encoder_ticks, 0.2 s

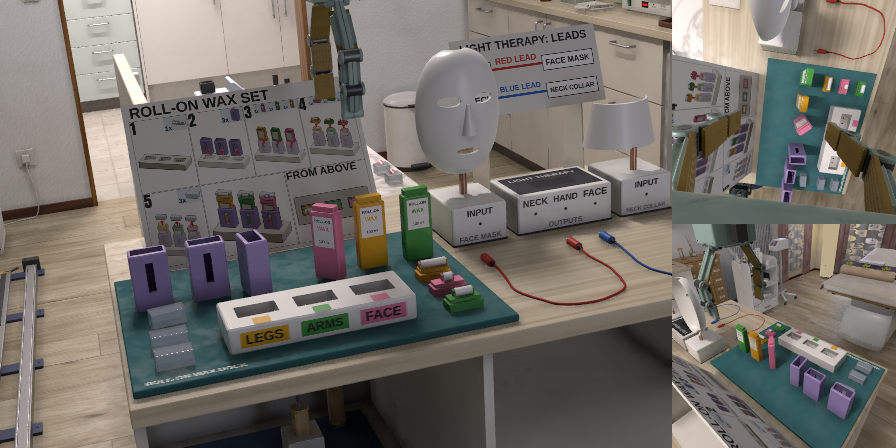R joints 17 35 87 0 58 -17, 826 -248 276, 0 0 -100, 0 -100 0, 149. Torso joints 155. Camera 445 -1718 609, 22 92 -33, 96 -27 -8
2245,2450,3038,2047,2705,1851,149,155

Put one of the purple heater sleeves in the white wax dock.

2262,2420,3109,2047,2663,1834,109,155
